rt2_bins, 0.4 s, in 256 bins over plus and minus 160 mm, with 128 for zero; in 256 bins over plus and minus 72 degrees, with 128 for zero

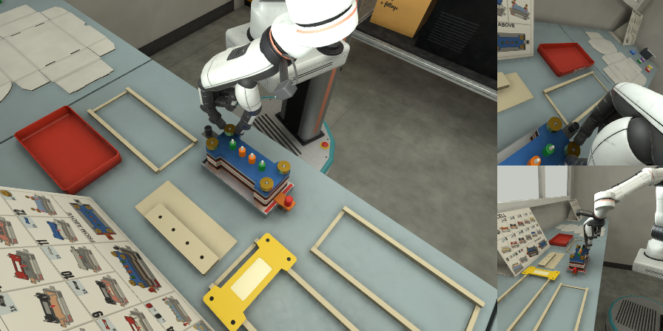R 431 373 100, -1 -1 -100, 63 -78 0, 7, tips 23 46 176, 22 86 176, 9 62 100, -14 57 89, -30 57 80. Base. Camera 633 753 561, -32 -48 -82, -85 53 2

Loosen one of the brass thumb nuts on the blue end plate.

0 128 129 128 128 128 204 255 128 129 128 128 127 128 128 128 124 128 129 124 128 129 125 128 128 128
